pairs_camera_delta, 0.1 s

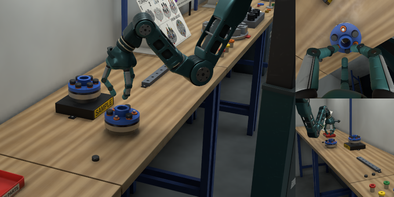R -87 -20 1637, -1 92 39, 100 4 -5, 35, tips 0 -26 152, 22 13 152, -22 13 152. Base. Camera 760, 1 -92 -39

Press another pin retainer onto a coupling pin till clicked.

position x=-19 y=+26 z=-46 rotation rx=-0.3 ry=+2.9 rz=+0.8 grip=+1 thumb thumb_x=+0 thumb_y=+1 thumb_z=+0 index index_x=+1 index_y=+1 index_z=+1 middle middle_x=+0 middle_y=+0 middle_z=-1 | base forward=+0 left=+0 turn_left=+0.0
